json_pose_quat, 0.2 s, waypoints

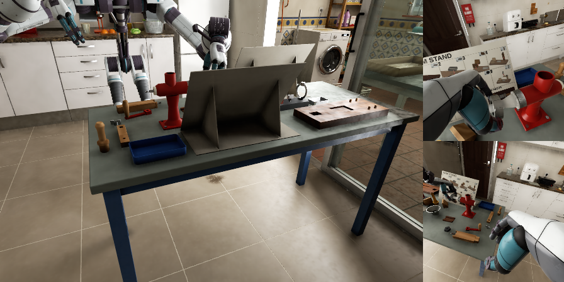R 587 -232 1083, -8 34 -94, 100 0 -8, 46, tips 22 25 153, 34 91 155, 9 91 155. L 936 218 934, 2 -37 -93, -100 -1 -1, 32, tips 22 -21 153, 22 -91 154, 9 -56 78. Base. Camera 1898 -158 1230, -81 34 -47, 38 93 1
{"right": {"position": [0.587, -0.232, 1.083], "rotation": [0.152, -0.700, -0.692, -0.094], "gripper": 0.046, "thumb": [0.022, 0.025, 0.153], "index": [0.034, 0.091, 0.155], "middle": [0.009, 0.091, 0.155]}, "left": {"position": [0.936, 0.218, 0.934], "rotation": [0.127, 0.698, -0.691, 0.137], "gripper": 0.032, "thumb": [0.022, -0.021, 0.153], "index": [0.022, -0.091, 0.154], "middle": [0.009, -0.056, 0.078]}, "base": [0.000, 0.000, 0.000]}

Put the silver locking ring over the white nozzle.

{"right": {"thumb": [0.022, 0.025, 0.154]}, "left": {"position": [0.937, 0.190, 0.936], "rotation": [0.170, 0.704, -0.678, 0.126], "gripper": 0.017, "thumb": [0.025, -0.056, 0.145], "index": [0.027, -0.058, 0.145]}}
